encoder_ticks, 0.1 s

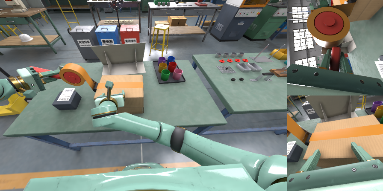R joints 39 -13 -68 97 9 -111 93, 467 137 968, 85 11 -51, 13 -99 0, 90. L joints 17 71 -11 91 145 -43 -165, 557 413 1037, 75 -60 -28, 0 42 -91, 23. Torso joints 329. Base. Head -3 52. Camera 142 -3 1358, 62 -4 -79, -6 -100 0
2492,1906,1277,3154,2148,791,3109,90,2245,2851,1919,3086,3694,1560,166,23,329,0,0,2048,2011,2639

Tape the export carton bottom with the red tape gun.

2492,1907,1282,3146,2160,795,3105,90,2251,2835,1918,3089,3651,1552,182,0,327,0,0,2048,2009,2638
